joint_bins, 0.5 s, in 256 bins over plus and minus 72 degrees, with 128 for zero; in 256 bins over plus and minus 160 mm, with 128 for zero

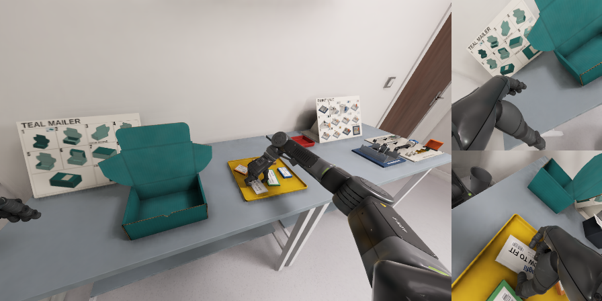R joints 70 50 -58 63 106 -89 -82, 527 -341 8, 0 -1 -100, -1 100 -1, 32, tips 15 14 111, 15 79 110, 7 44 69, -10 41 62, -22 40 56. L joints 57 60 -15 132 70 -111 47, 389 295 195, 0 0 -100, -100 0 0, 96, tips 15 12 123, 21 -106 124, 4 -106 125, -13 -107 122, -28 -104 102. Torso joints 254. Base. Head -20 29. Camera 116 -31 504, 79 -30 -54, -34 -94 3

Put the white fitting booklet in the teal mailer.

136 129 126 130 131 123 133 47 128 131 127 128 125 127 128 129 126 127 129 125 128 129 126 127 128 128 128 128 128 128 255 128 128 128 128 128 128 128 128 128 128 128 128 128 128 128 129 128 128 128 128 128
